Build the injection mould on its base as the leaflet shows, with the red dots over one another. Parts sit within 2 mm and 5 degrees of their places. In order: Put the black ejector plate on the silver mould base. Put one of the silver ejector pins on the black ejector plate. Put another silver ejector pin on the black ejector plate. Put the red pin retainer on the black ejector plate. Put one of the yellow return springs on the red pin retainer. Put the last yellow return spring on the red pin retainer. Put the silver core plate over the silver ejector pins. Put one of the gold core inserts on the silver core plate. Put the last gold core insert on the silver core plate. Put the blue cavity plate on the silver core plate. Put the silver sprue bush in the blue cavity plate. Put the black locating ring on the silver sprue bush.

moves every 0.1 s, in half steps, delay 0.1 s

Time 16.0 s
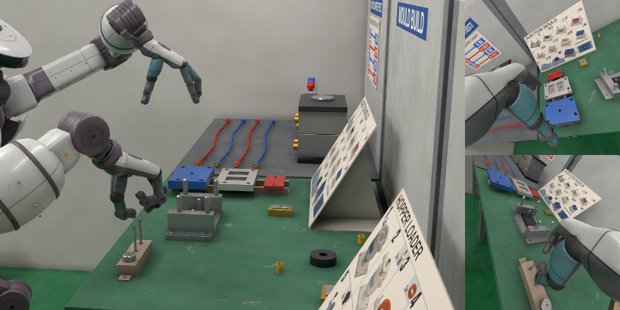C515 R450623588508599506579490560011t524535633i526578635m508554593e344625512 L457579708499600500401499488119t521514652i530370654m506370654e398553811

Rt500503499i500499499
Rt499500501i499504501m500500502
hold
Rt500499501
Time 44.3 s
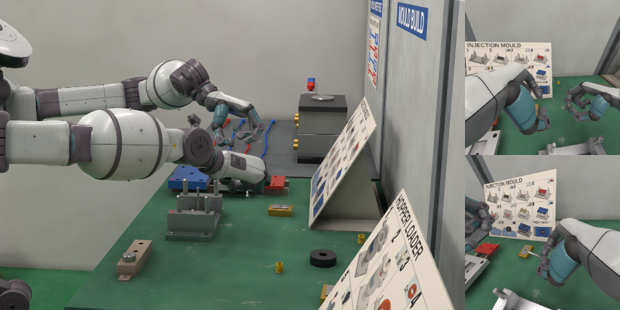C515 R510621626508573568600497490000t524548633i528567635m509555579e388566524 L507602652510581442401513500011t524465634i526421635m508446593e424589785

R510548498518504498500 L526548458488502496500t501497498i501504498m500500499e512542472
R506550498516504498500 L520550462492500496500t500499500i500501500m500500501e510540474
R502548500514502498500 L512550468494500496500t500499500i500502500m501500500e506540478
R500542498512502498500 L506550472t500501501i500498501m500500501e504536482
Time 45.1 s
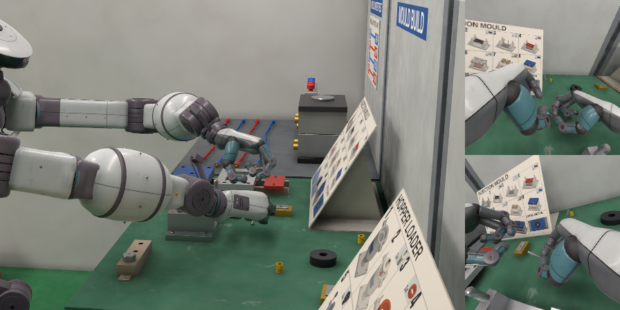C515 R512637626512558580599497487000t524548633i528567635m509555579e390575523 L513622637512575435401516501009t524463633i527421635m508446593e428604775

L500536484
L500524488
L500514496
L500504500
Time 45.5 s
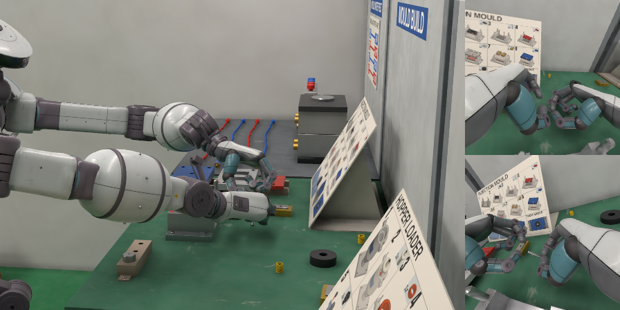C515 R512637626512558580599497486000t524548633i528567635m509555579e390575523 L513629634512575435401516501009t525463633i527421635m508446593e428609772

hold
hold
L502510496496500502500
L502520492494500502500
L502526486496500502500e500516492
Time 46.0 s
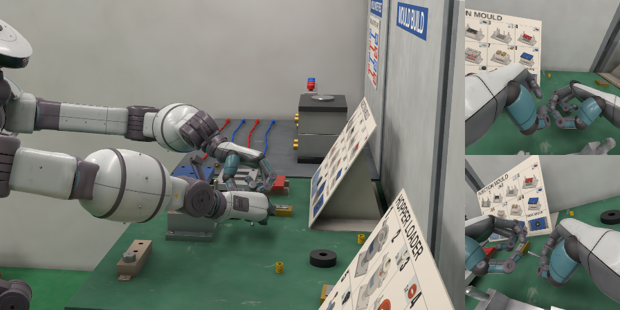C515 R512637626512558580599497486000t524548633i528567635m509555579e390575523 L513629634511575434401515500009t525463633i527421635m508446593e428611772

L500524484e502510488
L500520482e502510486
L498518484
L500510490
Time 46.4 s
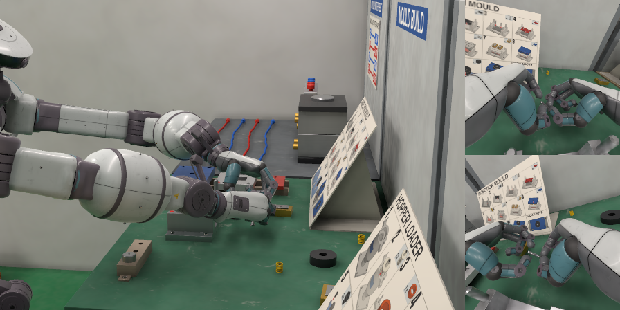C515 R512637626512558580599497486000t524548633i528567635m509555579e390575523 L513635631511574433401514500009t525463633i527421635m508446593e428614769

hold
L500500500
hold
Lt500499500i500502500
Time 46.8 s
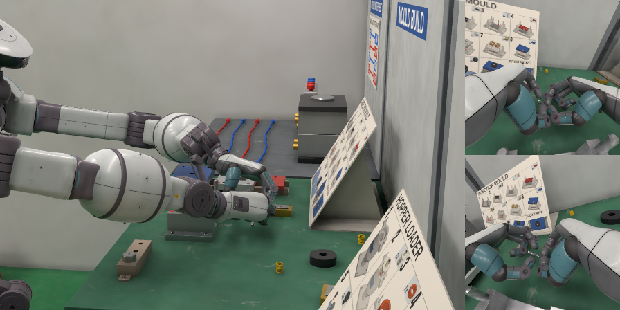C515 R512637626512558580599497486000t524548633i528567635m509555579e390575523 L513636630511574433401514500009t525463633i527421635m508446593e428615768

Lt500495500i500505500
hold
Li500505500
Lt500497500i501505500
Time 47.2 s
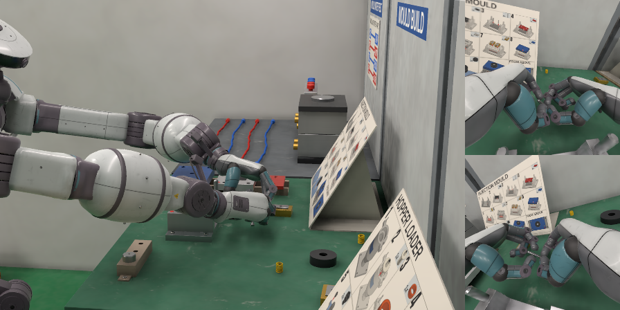C515 R512637626512558580599497486000t524548633i528567635m509555579e390575523 L513636630511574433401514500003t525459633i527425635m508446593e428615768

Li501505500
Lt500497500i501505500
Lt499496500i500505500
Lt500496500i500504500
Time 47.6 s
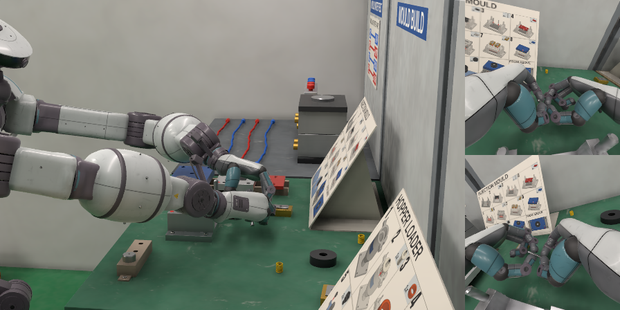C515 R512637626512558580599497486000t524548633i528567635m509555579e390575523 L513636630511574433401514500000t525456633i528431635m508446593e428615768

Lt500500499i500501499m500500499
Lt501498498i501503498m500500496
Li501503497
Lt501495498i501504498m500500496
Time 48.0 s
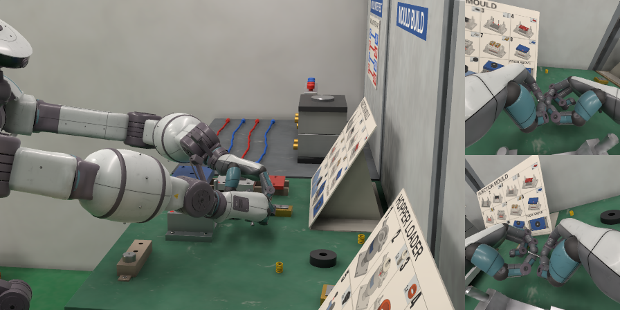C515 R512637626512558580599497486000t524548633i528567635m509555579e390575523 L513636630511574433401514500000t524456633i528432635m508446592e428615768

Rt501502499m500501499 Lm500500496
Rt500501500i500499500m500500499 Lm500500496
Rt500499500i500501500m500499500 Lm500500496
Rm500499501 Lt500497499i500503499m501500496
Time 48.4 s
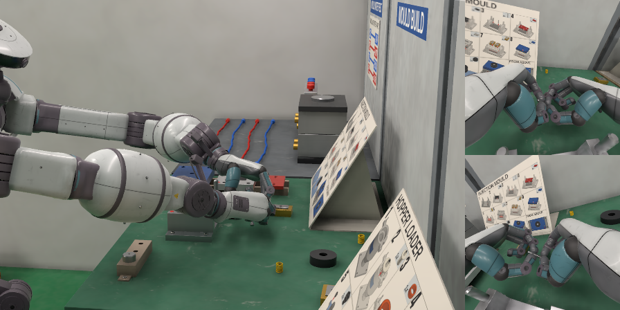C515 R512637626512558580599497486000t524547633i528567635m509556579e390575523 L513636630511574433401514500000t524455633i528433635m508446586e428615768

Rt500499500i500502500 Lt500498499i500502499m501500496
Rt500498500i500503500m500500502 Lm500499499
Rt500494500i499506500m500500507 Lt500499500m500500501
Rt500491501i499509500m500500507 Lm500500502
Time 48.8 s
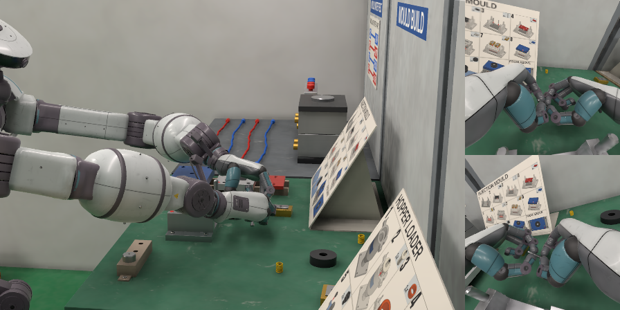C515 R512637626512558580599497486000t524546633i528569636m509555580e390575523 L513636630511574433401514500000t524455633i528433635m509445582e428615768

Rt500489501i498511500m500500508
Rt500493501m500500507
Rt500497500 L498500500
Ri500501500 Lt501498499m500500501
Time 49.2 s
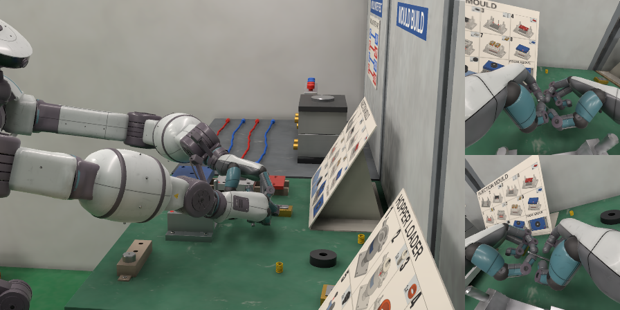C515 R512637626512558580599497486012t524536634i526581635m509554590e390575523 L513636630511574433401514500000t524455633i528433635m509445584e428615768

hold
Rm500500501
hold
hold
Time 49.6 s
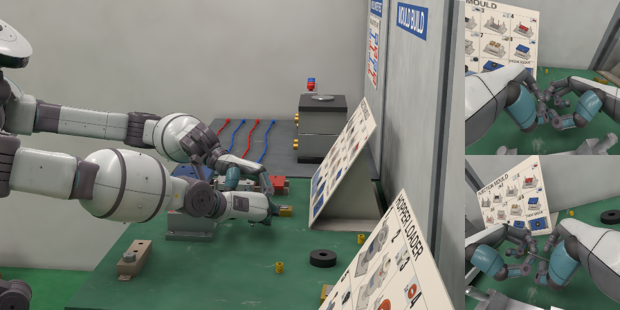C515 R512637626512558580599497486013t524535633i526582636m509554593e390575523 L513636630511574433401514500000t524455633i528433635m509445585e428615768

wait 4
R500498498
R498490486
R494478470
R490468456
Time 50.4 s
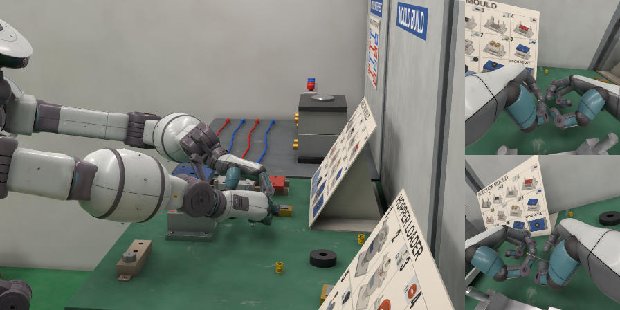C515 R512636624512559580599498486013t524535633i526582636m509554593e389576523 L513636630511574433401514500000t524455633i528433635m509445585e428615768

R486462446496500500500 L500498498
R480460440490498500500 L498490498508500500500
R470458438484498500500 L496478498516500500500
R458460434474496502500 L494464496526502498500
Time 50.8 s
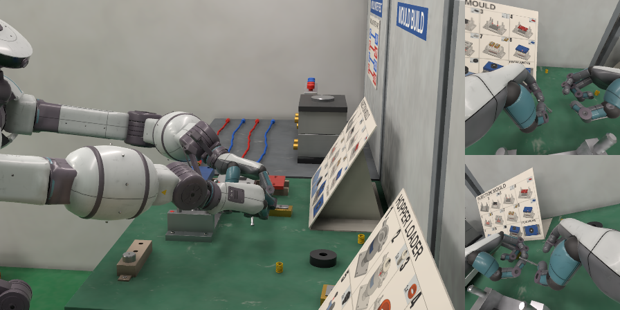C515 R509628612512562577599497487012t524535633i526582636m509554593e380579517 L513635630511576436401514501000t524455633i528433635m509445585e429614768

R448462430464494502500 L492460494532502498500e520416472
R440464430456494502500 L492454492536502500500
R436468430454494504500 L492456494538500500500t501497499m500500499
R436470430452492506500 L490456492538502500500i500503499
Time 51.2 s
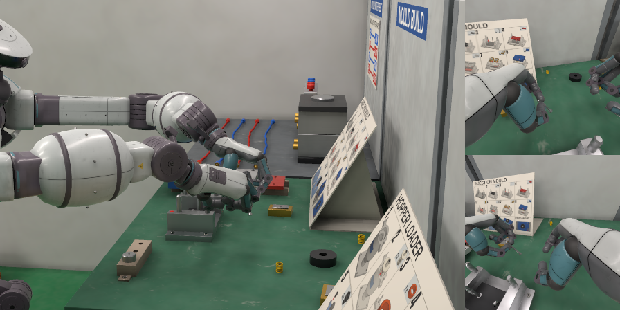C515 R497621597510580559599494491012t524535633i526582636m509554593e366581512 L511627629511588454401514505000t524455633i528433635m509445585e432598762

R438470430452490506500 L488458494536502500500t501496498m500500497
R438468430452490506500 L476462494534502500500i501504498m500499497e506426458
R438470432452492508500 L460470494530502500500m500500497e502434466
R440472436454492508500 L442482494524500500500t501496498m500499497e500450476
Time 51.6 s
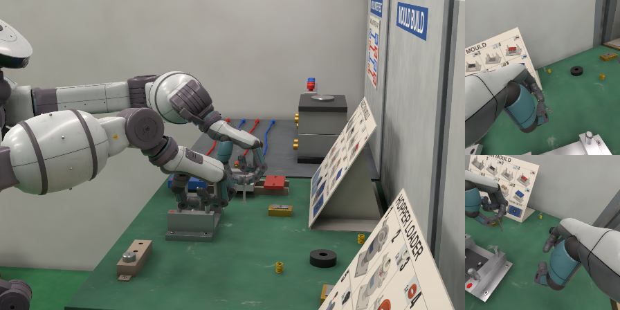C515 R484616581505595529600495498012t524535633i526582636m509554593e357585509 L507619629510597477401513510000t524455633i528433635m509445581e434583753

R444474442458492508500 L426492494520500500500e498462486
R458480456468494508500 L418500496518500500500e498470490
R474486470478496506500 L416500496516502500500e498472490
R488494484488498504500 L422506496514502502500e498476490
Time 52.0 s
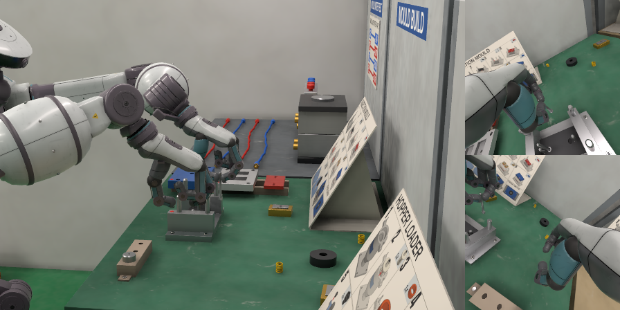C515 R473611568501600504600499503012t524535633i526582636m509554593e352588508 L492617629511599491401512512000t524455633i528433635m509444579e434574750

L432514496512500502500e500486488
L450528496508500502500e500496492
L468540498506500502500
L486538500
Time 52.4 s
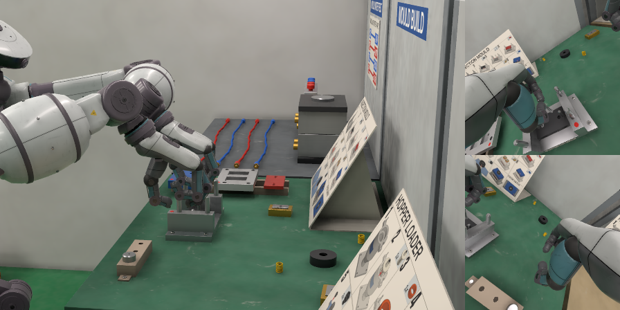C515 R472611567499600501600501503012t524535633i526582636m509554593e352588508 L479621628511599498401511513000t524455633i528433635m509444579e434571749

L494536500
L500520498
hold
hold
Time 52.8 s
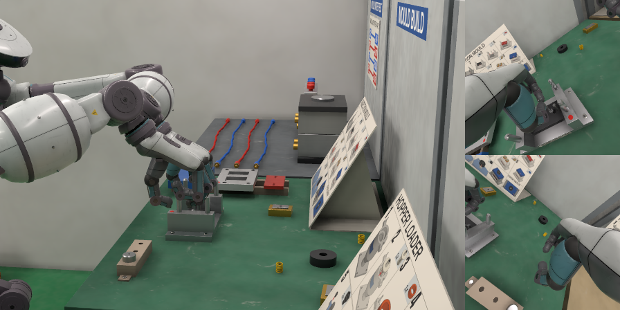C515 R472611567499600501600501503012t524535633i526582636m509554593e352588508 L478627628510599499401510513000t524455633i528433635m509444579e435574748

hold
L500502498
L500506494
L500508494
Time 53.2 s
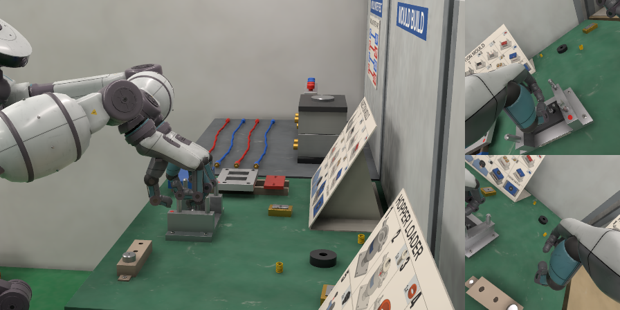C515 R472611567499600501600501503012t524535633i526582636m509554593e352587508 L478627628510599499401510513000t524455633i528433635m509444579e435574748

L500508496
hold
hold
hold
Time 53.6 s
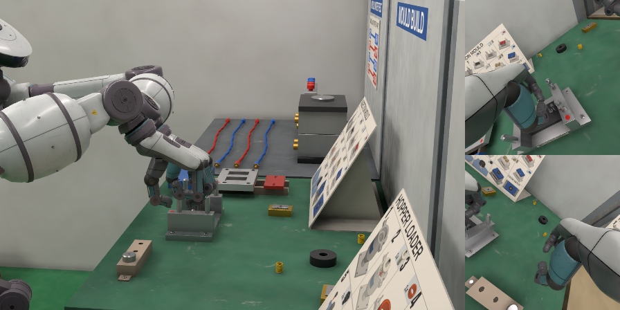C515 R472611567499600501600501503012t524535633i526582636m509554593e352588508 L478629627510599499401510513000t524455633i528433635m509444579e435575747

L500502500
L502502500
L502504500
hold
L500504500
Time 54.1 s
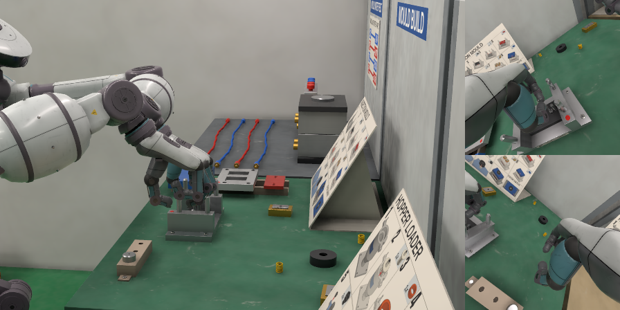C515 R472611567499600501600501503012t524535633i526582636m509554593e352588508 L478629627510599499401510513000t524455633i528433635m509444579e435575747

hold
hold
hold
L500502500
L500504502
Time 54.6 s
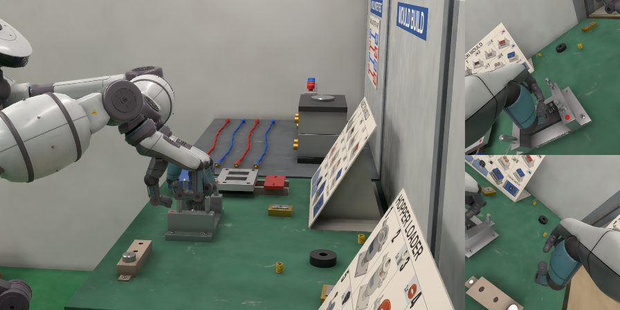C515 R472611567499600501600501503012t524535633i526582636m509554593e352588508 L478630627510599499401510513000t524455633i528433635m509444579e435576747

L500506502
hold
L500502500
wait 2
Lt500498499i500502499
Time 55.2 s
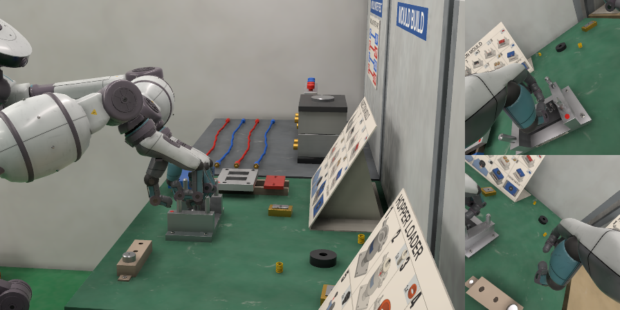C515 R472611567499600501600501503012t524535633i526582636m509554593e352588508 L478630627510599499401510513000t524455633i528433635m509444579e435576747

Lt500500501i500501500
Lt500501500i500499500
hold
Lt500501500i500499500
Lt500501500i500498500
Lt500506500i499494500m500500501
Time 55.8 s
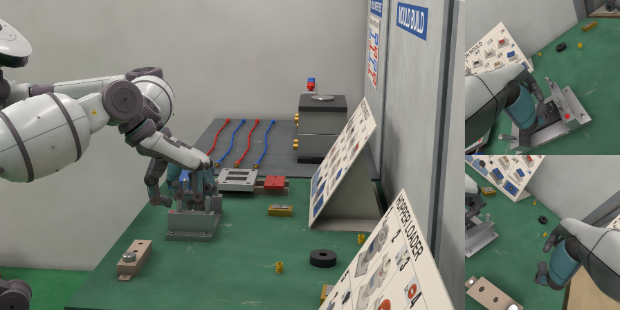C515 R472611567499600501600501503012t524535633i526582636m509554593e352588508 L478631627510599499401510513000t524456633i528432635m509444579e435576747

Lt500510500i498488499m500501506
Lt500508500i498490500m500502509
Lt500503500i499494500m500502509
Lt500499500m499500507
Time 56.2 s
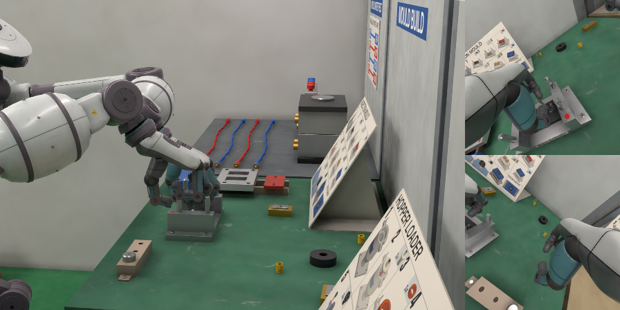C515 R472611567499600501600501503012t524535633i526582636m509554593e352588508 L478631627510599499401510513010t524464633i526421635m509445584e435576747

Lm499499505
hold
Lm500500502
L500498502
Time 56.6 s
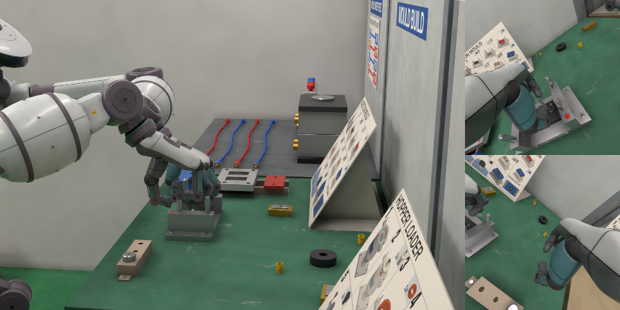C515 R472611567499600501600501503012t524535633i526582636m509554593e352588508 L478631627510599499401510513010t524464633i526420635m508445592e435576747

hold
L500500500
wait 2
Lt500501502i500499503m500500501
Lt501508511i498489513m499499514
Lt501526519i501471519m498487538
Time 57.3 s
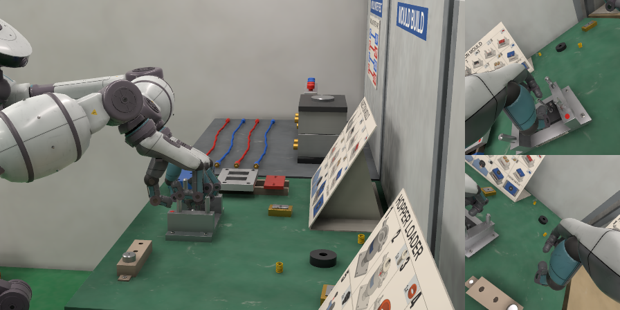C515 R472611567499600501600501503012t524535633i526582636m509554593e352588508 L478631627510599499401510513011t524464633i526419636m508446593e435576747

Lt500539518i506458515m499452556
Lt500540508i505464505m501429545
Lt498525500i507482499m502438522
Lt497511498i504494498m502470502
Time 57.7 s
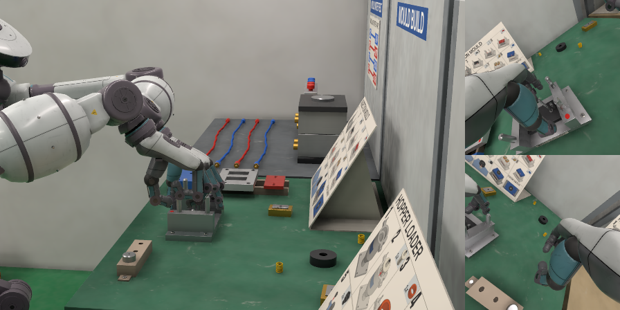C515 R472611567499600501600501503012t524535633i526582636m509554593e352588508 L478631627510599499401510513091t524502654i529376655m507404651e435576747

Lt497505499m501489499
Lm501496500
L500492502t500492501i501500499m500504500
L500472502t500488501i501503499m500510500e498480502
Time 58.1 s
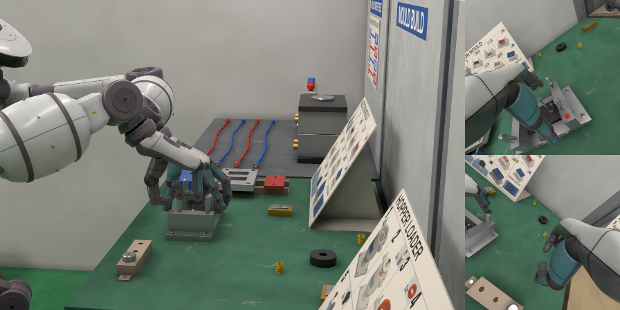C515 R472611567499600501600501503012t524535633i526582636m509554593e352588508 L478630627510599499401510513119t521514652i533375655m509371654e435576747

L504450506t500486501i501505499m500512500e496468504
L510432516t500490500i500506498m500511500e492460516
L524432532500500502500t500493500i500507499m500511500
L540450554t500495500i500509500m500511500
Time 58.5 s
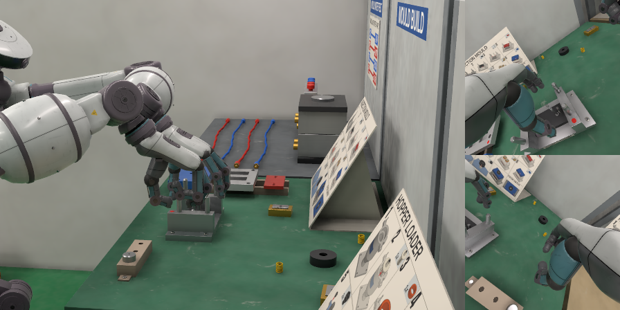C515 R472611567499600501600501503012t524535633i526582636m509554593e352588508 L479621629510599499401510513096t522499653i534382655m509383654e434571749

L552478572500500504500t500493500i500510500m500511500
L562500584500500504500t500491500i500511500m500510500e486506568
L566512590500500504500t500490500i500510500m500505500
L566516592t500496500i500505500m500503500
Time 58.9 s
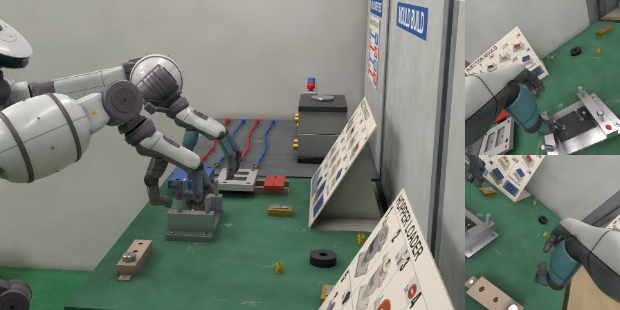C515 R472611567499600501600501503012t524535633i526582636m509554593e352588508 L489615643508600499401508513075t521491653i534394654m509397654e431569760

L566514590500500502500t500497500i500504500
L568514590500500504500t500501500i500501500e484518554
L568516590t500496500i500503500m500503500e482512552
L566516592500500502500t500499500i500501500m500501500e484514546
